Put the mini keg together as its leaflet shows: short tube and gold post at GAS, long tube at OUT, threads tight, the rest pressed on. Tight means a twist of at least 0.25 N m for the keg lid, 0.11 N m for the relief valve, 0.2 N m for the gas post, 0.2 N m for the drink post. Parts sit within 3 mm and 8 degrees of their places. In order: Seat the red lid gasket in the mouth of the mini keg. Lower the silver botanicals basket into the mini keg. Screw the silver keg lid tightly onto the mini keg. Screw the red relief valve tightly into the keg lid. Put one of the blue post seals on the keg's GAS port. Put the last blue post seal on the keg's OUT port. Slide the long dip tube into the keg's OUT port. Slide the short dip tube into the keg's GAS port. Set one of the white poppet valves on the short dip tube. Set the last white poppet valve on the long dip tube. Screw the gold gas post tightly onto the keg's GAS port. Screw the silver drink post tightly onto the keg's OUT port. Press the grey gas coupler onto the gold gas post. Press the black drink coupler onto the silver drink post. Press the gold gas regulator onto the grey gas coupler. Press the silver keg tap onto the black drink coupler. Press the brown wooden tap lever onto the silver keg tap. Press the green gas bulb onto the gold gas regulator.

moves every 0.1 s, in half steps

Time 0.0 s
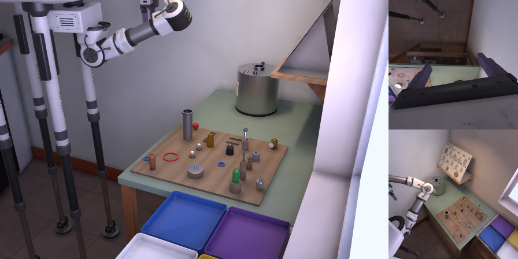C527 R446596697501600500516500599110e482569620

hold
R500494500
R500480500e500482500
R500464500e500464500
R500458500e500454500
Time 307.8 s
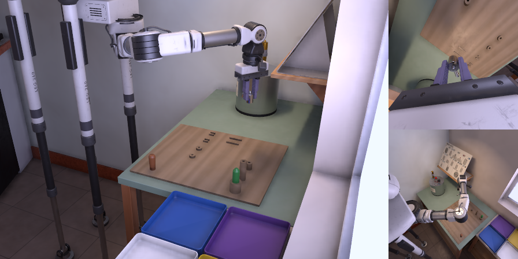C527 R547631575501600499413500450025e463576541

R489442606500466500500
R495444606502466501500
R501446607502468501500
R509452609502468501500e562482541
R516456610500470500500e568482548
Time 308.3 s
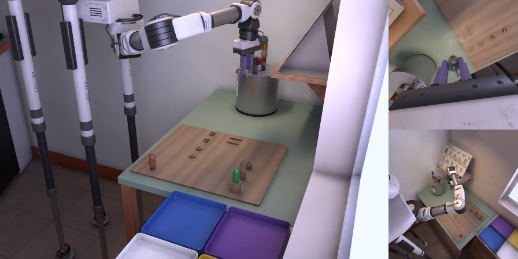C527 R546617602501600499431500427025e474568548

R523460609500470500500e571484555
R527460609500472500500
R532464609502474501500
R536468609500476500500
R539474608501478498500
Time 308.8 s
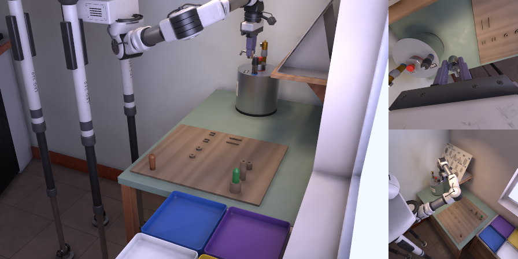C527 R554607630500600500451500413025e494564565

R540478606501482498500
R535488588501490498500
R528498565500496500500
R516502535
hold
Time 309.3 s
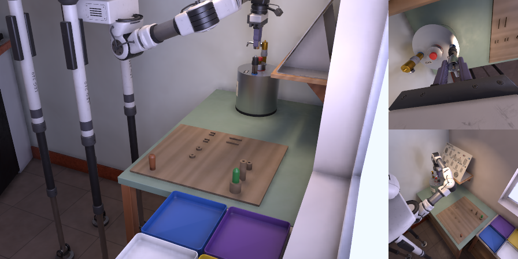C527 R563605650500600500459500409025e505562582

hold
hold
R500512500
R500524500
R498532499
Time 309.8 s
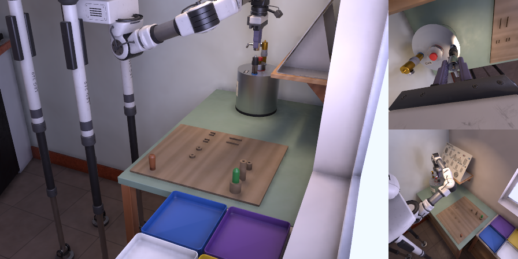C527 R563607650500600500459500409025e506563581

R498530499
R498524499
R500516500
R500510500
R500506500
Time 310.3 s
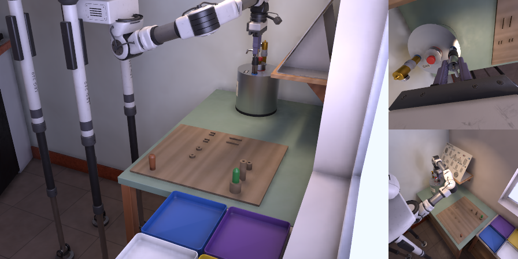C527 R562613650500600500459500409025e506566580

hold
hold
hold
R500504500
R500510500
R500514500
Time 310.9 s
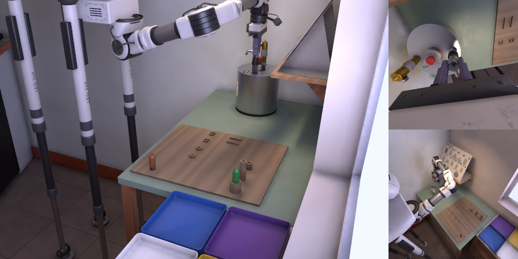C527 R562614650500600500459500409025e506566580

R500512500
R500512500
R500514500
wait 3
R500508500
R500502500
R500500500
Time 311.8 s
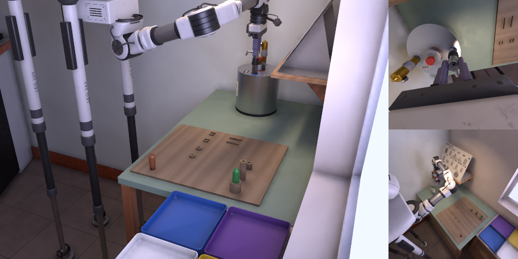C527 R562614650500600500459500409025e506566580

R500498500
R500496500
hold
hold
R500498500
R500502500500500500514
R500502500500500500511
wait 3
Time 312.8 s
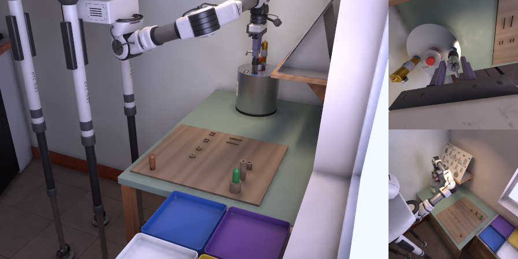C527 R562614650500600500459500409036e506566580

hold
R500468500
R495438496500500500505
R476432473e476476477
R455456442
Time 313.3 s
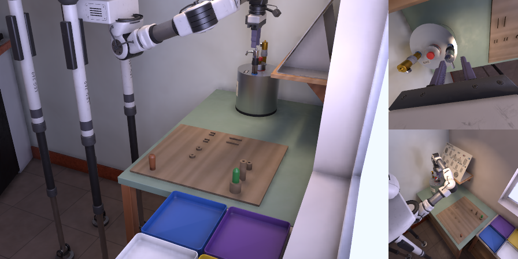C527 R559604646501600500459500409036e504563579

R439488424
R434514417500500500500
R431530418
R431536418
R431540418
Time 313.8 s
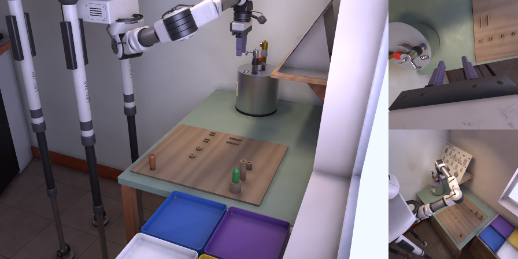C527 R542609626501600500459500409041e487564559

R432540416
R434542417e415534432
R433542418e413540437
R433542418500502500500e407542444
R433542418
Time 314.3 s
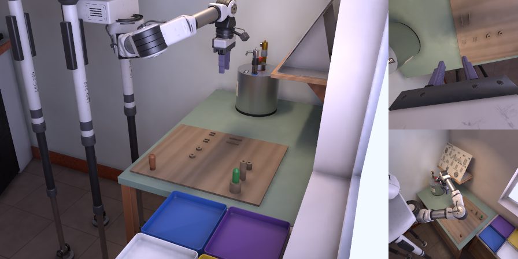C527 R524619605501600500458501409041e464573542

R433544418
R435544419499500502500
R436542418
R436542418
R433542418
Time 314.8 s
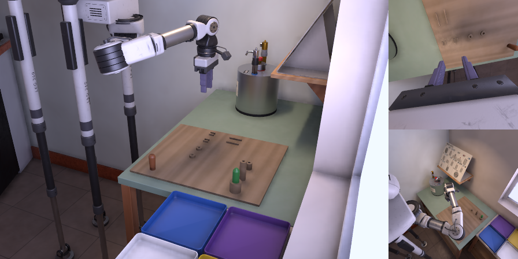C527 R507631584501600500458500409041e435583534

R433544418
R433542418e386548507
R434542417
R433542418
R433542418
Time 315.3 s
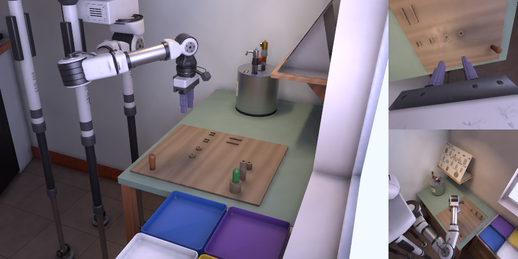C527 R489642564501600500458500409041e406595537

R433540418
R434540417500502500500
R436542418
R435544419
R435544419497500501500
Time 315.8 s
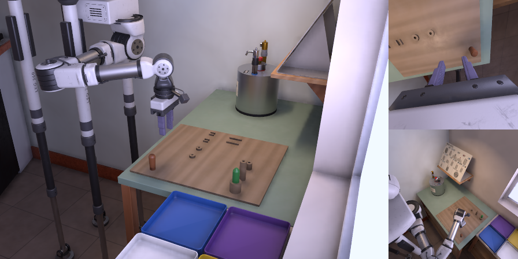C527 R474651545501600500457501410041e383603548

R437544423e448528539
R449540440e463526531
R465534458e477514520
R482520478e488508510
Re496500503
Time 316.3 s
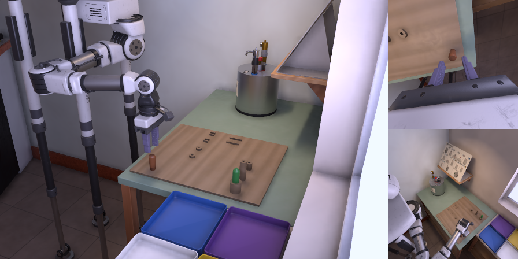C527 R462660531501600500457500410041e375607555

hold
hold
hold
hold
R501520503
R500538504
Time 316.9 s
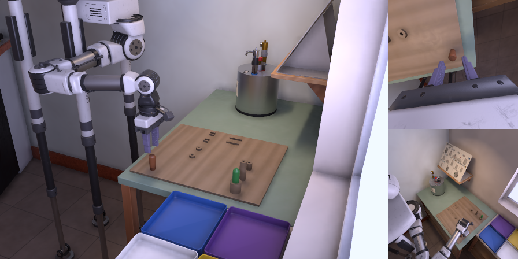C527 R462661532501600499457500410041e375608555

R499550506
R500546504
R499538502
R500526500
R500516500
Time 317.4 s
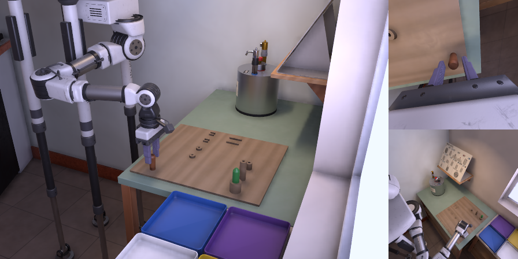C527 R462671532501600499457500410041e374612556

R500510500
hold
hold
R500500500500500500469
hold
hold
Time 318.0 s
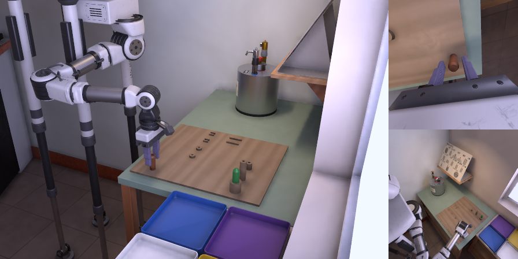C527 R462673532501600499457500410041e374613556

hold
hold
hold
hold
hold
R500480500
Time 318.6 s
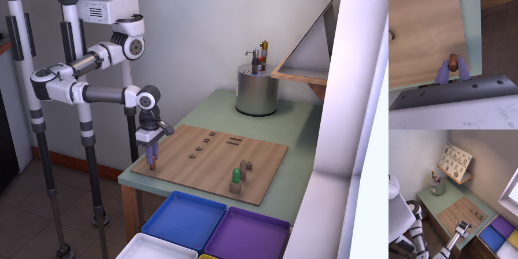C527 R462673532501600500457500410022e375613556

R505460504
R522442528e514478485
R541436553e533482474
R554434571
R560440578
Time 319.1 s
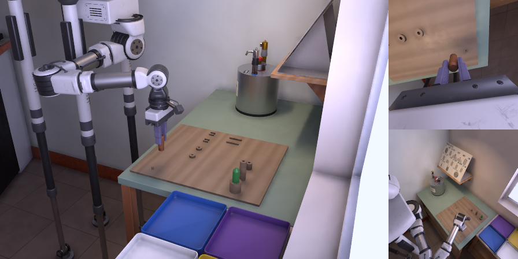C527 R471658544501600499457499410022e379608551

R563444580
R565444581
R565444581
R563444580
R563442580e592422467
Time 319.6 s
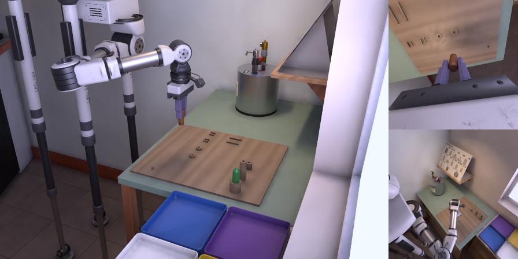C527 R486645562500600499457499410022e399599540

R564442578
R564440578
R565440576502498501500
R563438575
R563438575
